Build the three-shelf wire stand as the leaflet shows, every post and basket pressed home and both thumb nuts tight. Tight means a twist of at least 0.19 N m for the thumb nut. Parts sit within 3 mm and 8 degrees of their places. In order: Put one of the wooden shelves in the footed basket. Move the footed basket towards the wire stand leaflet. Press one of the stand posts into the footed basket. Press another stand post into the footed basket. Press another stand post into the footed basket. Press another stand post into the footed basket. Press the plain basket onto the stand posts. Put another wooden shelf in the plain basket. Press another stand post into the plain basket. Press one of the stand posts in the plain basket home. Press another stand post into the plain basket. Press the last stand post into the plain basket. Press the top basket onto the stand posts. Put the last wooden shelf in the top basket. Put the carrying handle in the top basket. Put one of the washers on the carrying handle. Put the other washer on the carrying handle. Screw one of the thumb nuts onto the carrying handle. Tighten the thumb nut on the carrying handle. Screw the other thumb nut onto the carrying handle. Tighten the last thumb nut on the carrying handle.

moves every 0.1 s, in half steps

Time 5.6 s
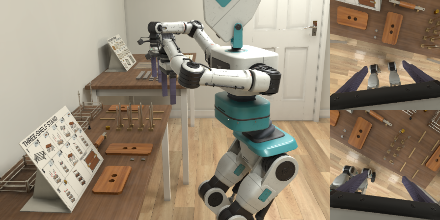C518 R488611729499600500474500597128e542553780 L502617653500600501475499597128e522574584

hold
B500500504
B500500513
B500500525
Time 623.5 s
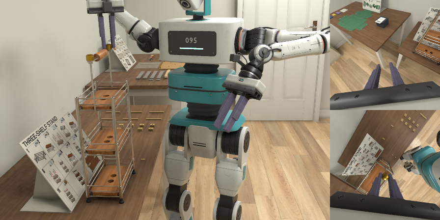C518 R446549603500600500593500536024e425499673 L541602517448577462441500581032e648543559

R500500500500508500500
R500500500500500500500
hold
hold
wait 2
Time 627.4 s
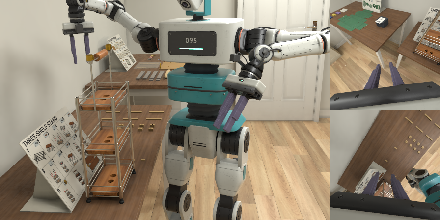C518 R407573655501600500593500536044e439521721 L540602517448577463441500581032e648543559

hold
hold
hold
hold
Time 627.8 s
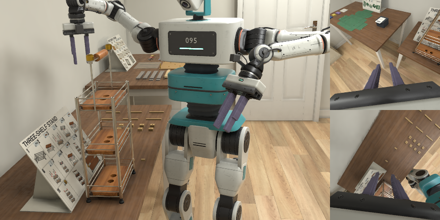C518 R407573655500600500593500536044e439521722 L541602517448577462441500581032e648543559

hold
hold
hold
hold
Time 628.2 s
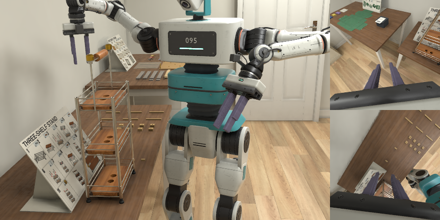C518 R407573655500600500593500536044e439521722 L541602517448577462441500581032e648543559

hold
hold
hold
hold
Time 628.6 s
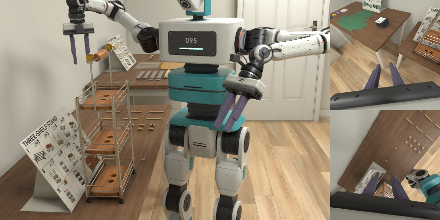C518 R407573655500600500593500536044e439521722 L541602517448577462441500581032e648543559

done
